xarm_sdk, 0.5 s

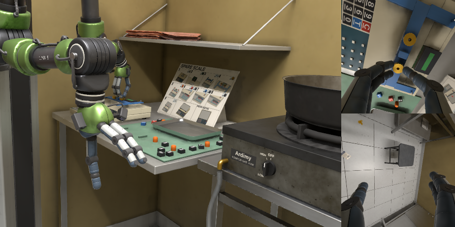R 335 -397 148, 48 -34 -81, 66 -47 59, 126, tips 0 -75 146, 12 74 147, -12 74 147. L 107 681 115, 0 -2 -100, 49 87 -2, 18, tips 0 18 145, 12 -17 146, -12 -17 146. Base. Camera 498 -1076 423, -8 97 -21, 99 9 5
right.set_servo_cartesian([335.4, -397.5, 148.1, 144.2, 0.0, 54.8])
right.set_gripper_position(850)
right.move_thumb(0.0, -74.9, 145.6)
right.move_index(11.5, 73.7, 146.7)
right.move_middle(-11.5, 73.7, 146.7)
left.set_servo_cartesian([106.6, 681.1, 115.2, -178.8, 0.4, 150.5])
left.set_gripper_position(119)
left.move_thumb(0.0, 18.1, 145.4)
left.move_index(11.5, -16.7, 146.3)
left.move_middle(-11.5, -16.8, 146.4)
base.move(0.0, 0.0, 0.0)

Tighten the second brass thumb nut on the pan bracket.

right.set_servo_cartesian([335.6, -397.9, 147.8, 144.2, -0.1, 54.8])
right.move_thumb(0.0, -74.8, 145.6)
right.move_index(11.5, 73.6, 146.8)
right.move_middle(-11.5, 73.6, 146.8)
left.set_servo_cartesian([109.1, 682.0, 110.3, -180.0, 0.1, 134.1])
left.set_gripper_position(56)
left.move_thumb(0.0, 14.2, 145.0)
left.move_index(11.5, -14.2, 146.2)
left.move_middle(-11.5, -13.5, 146.2)
base.move(0.1, -0.1, 0.0)
